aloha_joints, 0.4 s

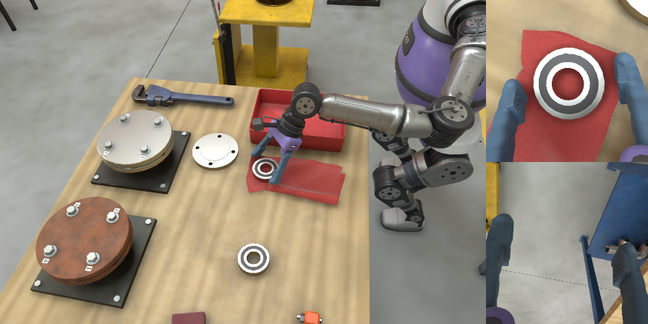R joints 119 9 -91 81 -62 98 -106, 445 6 200, 0 0 -100, 0 100 0, 100. L joints 69 72 -60 75 -118 74 39, 568 648 30, 41 31 -85, 60 -80 0, 89. Torso joints 160. Camera 455 1271 809, 17 -62 -77, -98 -20 -6
[1.205, 1.258, -1.040, 1.317, -2.065, 1.288, 0.684, 0.89, 2.072, 0.158, -1.582, 1.409, -1.090, 1.712, -1.857, 1.00, 0.160]

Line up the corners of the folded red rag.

[1.286, 1.305, -0.994, 1.320, -1.973, 1.447, 0.498, 0.79, 2.072, 0.156, -1.582, 1.409, -1.090, 1.712, -1.857, 1.00, 0.160]
